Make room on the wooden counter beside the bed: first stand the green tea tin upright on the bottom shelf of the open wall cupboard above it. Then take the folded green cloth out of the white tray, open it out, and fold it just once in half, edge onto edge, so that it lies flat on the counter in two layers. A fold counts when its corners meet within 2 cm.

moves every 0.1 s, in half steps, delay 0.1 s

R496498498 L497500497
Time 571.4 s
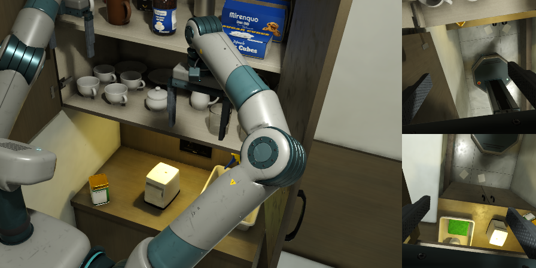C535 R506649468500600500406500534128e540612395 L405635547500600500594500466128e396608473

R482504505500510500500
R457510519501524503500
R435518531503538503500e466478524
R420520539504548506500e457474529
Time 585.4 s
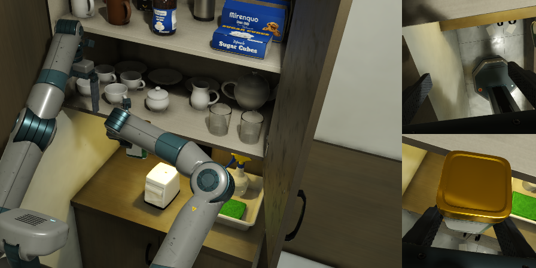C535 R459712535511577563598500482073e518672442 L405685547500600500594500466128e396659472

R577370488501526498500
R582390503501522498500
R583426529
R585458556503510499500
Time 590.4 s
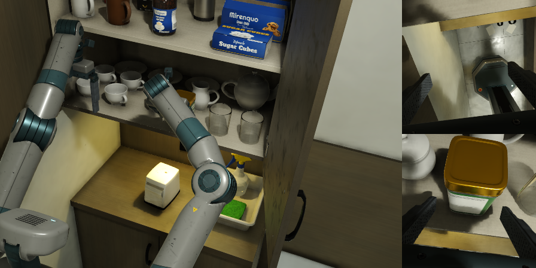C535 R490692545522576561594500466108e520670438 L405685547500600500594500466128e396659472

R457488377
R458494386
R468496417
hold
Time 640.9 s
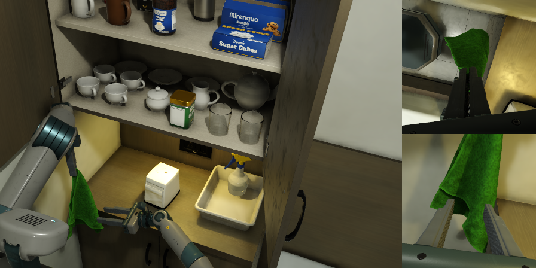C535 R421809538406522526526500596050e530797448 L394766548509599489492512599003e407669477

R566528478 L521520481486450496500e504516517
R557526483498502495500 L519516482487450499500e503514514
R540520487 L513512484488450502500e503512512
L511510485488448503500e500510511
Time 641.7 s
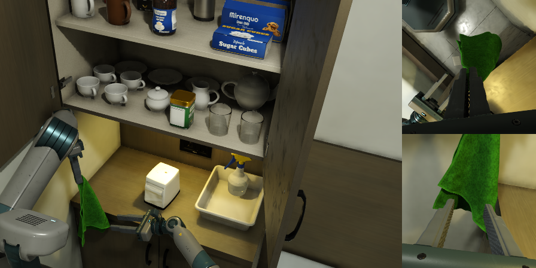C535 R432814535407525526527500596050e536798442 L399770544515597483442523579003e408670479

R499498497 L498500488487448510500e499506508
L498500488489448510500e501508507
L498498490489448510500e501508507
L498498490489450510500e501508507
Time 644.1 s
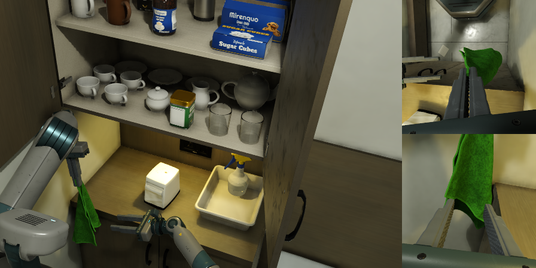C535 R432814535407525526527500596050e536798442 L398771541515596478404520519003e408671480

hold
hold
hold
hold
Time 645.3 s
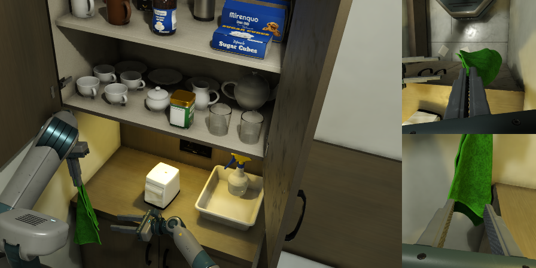C535 R432814535407525526527500596050e536798442 L398771541515596478404520519003e408671480

hold
hold
hold
hold
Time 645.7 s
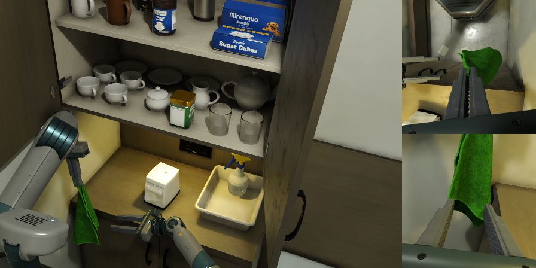C535 R432814535407525526527500596050e536798442 L398771541515596478404520519003e408671480

hold
hold
hold
hold
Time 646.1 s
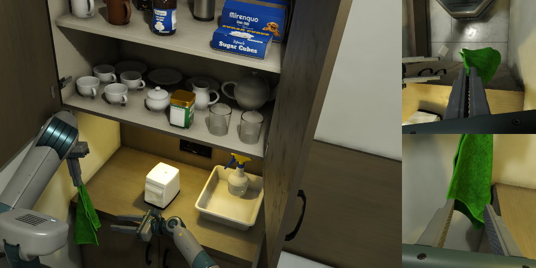C535 R432814535407525526527500596050e536798442 L398771541515596478404520519003e408671480

hold
hold
hold
hold
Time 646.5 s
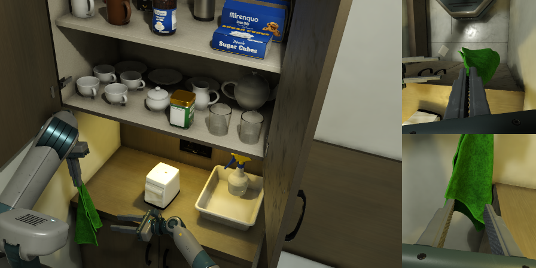C535 R432814535407525526527500596050e536798442 L398771541515596478404520519003e408671480

hold
hold
hold
hold
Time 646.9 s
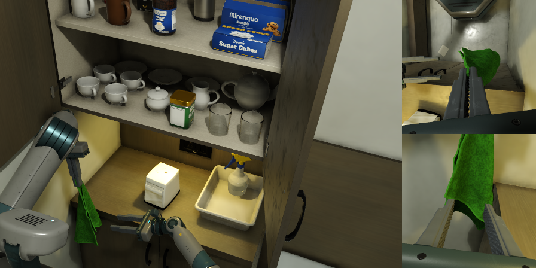C535 R432814535407525526527500596050e536798442 L398771541515596478404520519003e408671480

hold
hold
hold
hold
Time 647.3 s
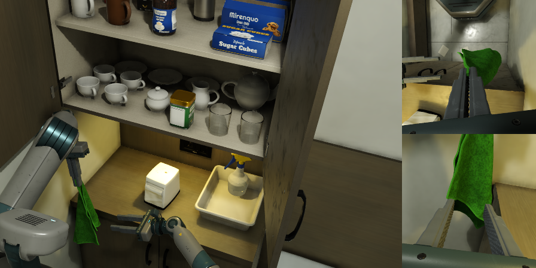C535 R432814535407525526527500596050e536798442 L398771541515596478404520519003e408671480

hold
hold
hold
hold
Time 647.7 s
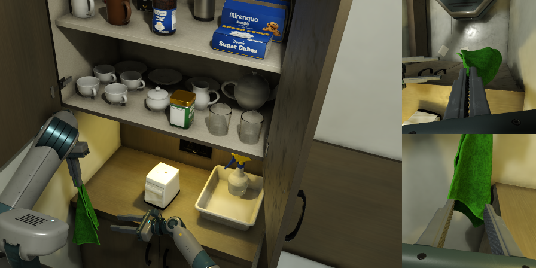C535 R432814535407525526527500596050e536798442 L398771541515596478404520519003e408671480

hold
hold
hold
hold
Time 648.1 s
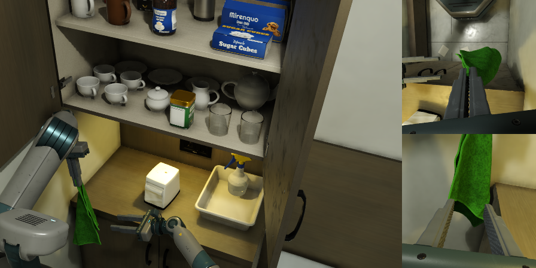C535 R432814535407525526527500596050e536798442 L398771541515596478404520519003e408671480

hold
hold
hold
hold
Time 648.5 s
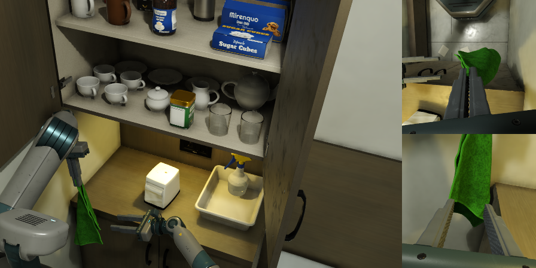C535 R432814535407525526527500596050e536798442 L398771541515596478404520519003e408671480

hold
hold
hold
hold
hold
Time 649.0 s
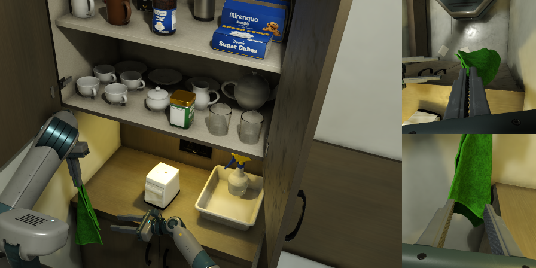C535 R432814535407525526527500596050e536798442 L398771541515596478404520519003e408671480

hold
hold
hold
hold
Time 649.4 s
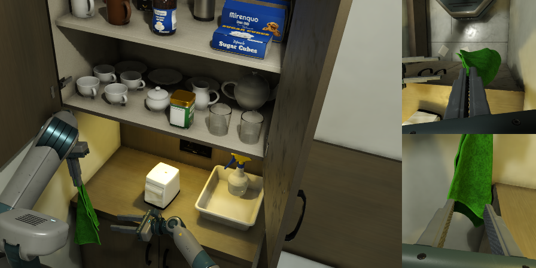C535 R432814535407525526527500596050e536798442 L398771541515596478404520519003e408671480

hold
hold
hold
hold
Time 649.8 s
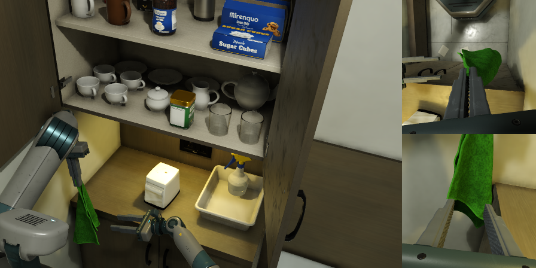C535 R432814535407525526527500596050e536798442 L398771541515596478404520519003e408671480

hold
hold
hold
hold
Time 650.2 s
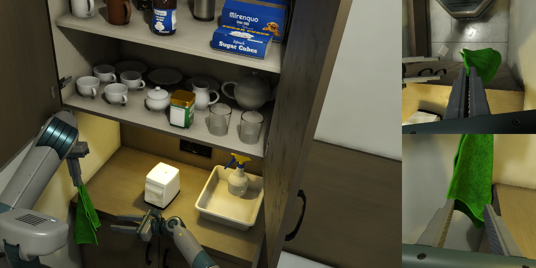C535 R432814535407525526527500596050e536798442 L398771541515596478404520519003e408671480

hold
hold
hold
hold
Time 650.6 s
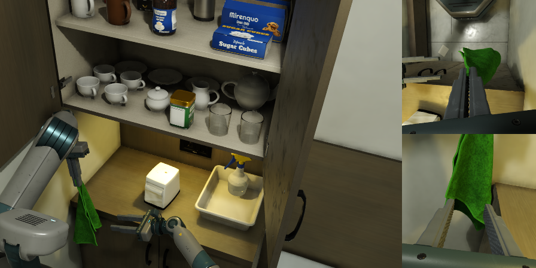C535 R432814535407525526527500596050e536798442 L398771541515596478404520519003e408671480

hold
hold
hold
hold
hold
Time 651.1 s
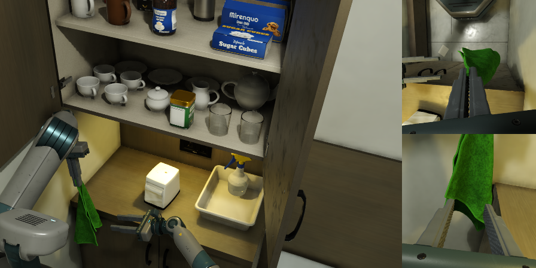C535 R432814535407525526527500596050e536798442 L398771541515596478404520519003e408671480

hold
hold
hold
hold
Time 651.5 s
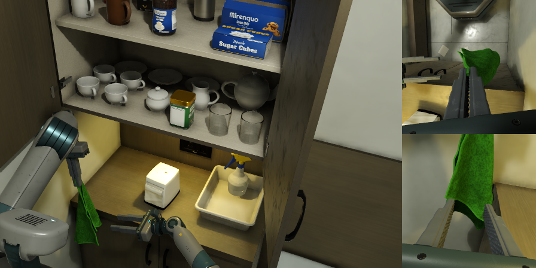C535 R432814535407525526527500596050e536798442 L398771541515596478404520519003e408671480

hold
hold
hold
hold
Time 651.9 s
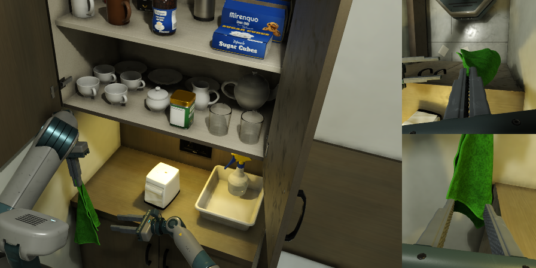C535 R432814535407525526527500596050e536798442 L398771541515596478404520519003e408671480

hold
hold
hold
hold
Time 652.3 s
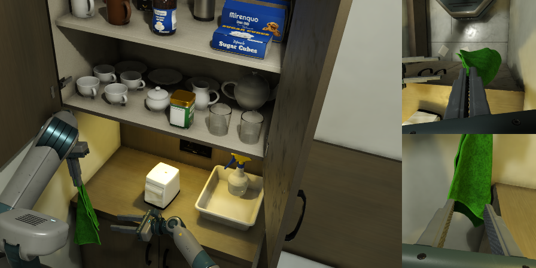C535 R432814535407525526527500596050e536798442 L398771541515596478404520519003e408671480

hold
hold
hold
hold
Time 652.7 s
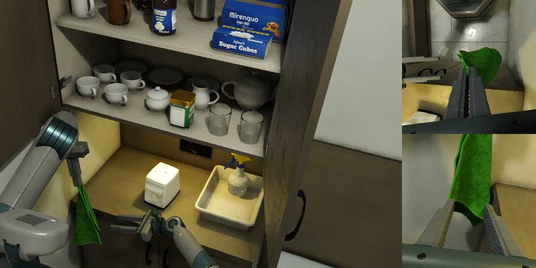C535 R432814535407525526527500596050e536798442 L398771541515596478404520519003e408671480

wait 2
R491514501496510489500
R487530501492522479500
R482540501489530471500
R482544501487534468500e535390539
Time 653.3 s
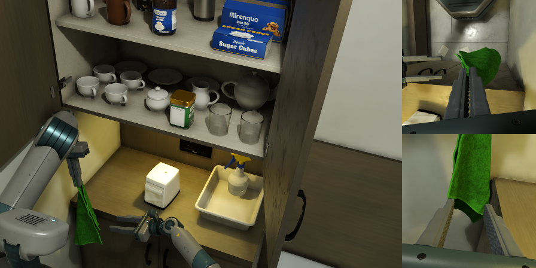C535 R430818535412533533535501594050e539793443 L398771541515596477404520519003e408671480

R477540503490530472500e519386552
R470536504492524477500e499398558
R462532508493516486500e478438551 L498498499
R454530511
